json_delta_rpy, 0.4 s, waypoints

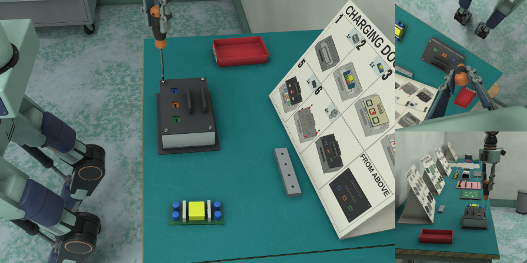R 411 47 237, 1 0 -100, -73 68 -1, 31. Base. Camera 435 -707 687, 6 67 -74, 100 -8 0

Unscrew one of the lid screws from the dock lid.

{"arm": {"position": {"x": 1.1, "y": 0.0, "z": -3.5}, "rotation": {"roll": -0.2, "pitch": 0.1, "yaw": 18.5}, "grip": 0.00}, "base": {"forward": 0.2, "left": 0.0, "turn_left": 0.0}}
